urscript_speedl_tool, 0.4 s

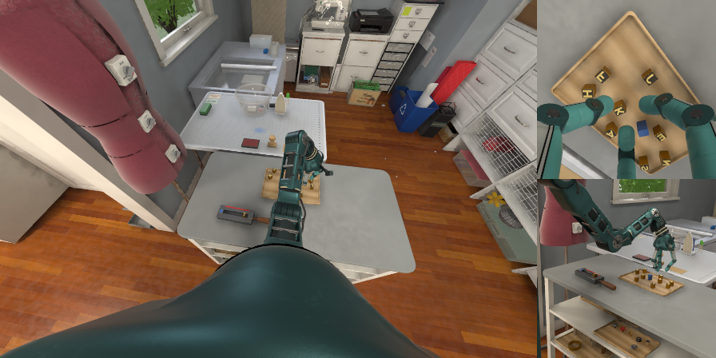R 171 655 470, 2 100 -2, -98 1 -18, 31, tips 0 -24 153, 21 12 152, -20 12 152. Base. Camera 1495, 0 82 58, 100 0 0

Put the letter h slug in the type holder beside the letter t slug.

speedl(in_tool([-0.067, -0.071, 0.062, -0.02, -0.02, 0.00]), a=5)
rq_move(201)
set_thumb([0.000, 0.000, 0.000])
set_index([0.000, 0.000, 0.000])
set_middle([0.000, 0.000, 0.000])
set_base([0.000, 0.000, 0.000])
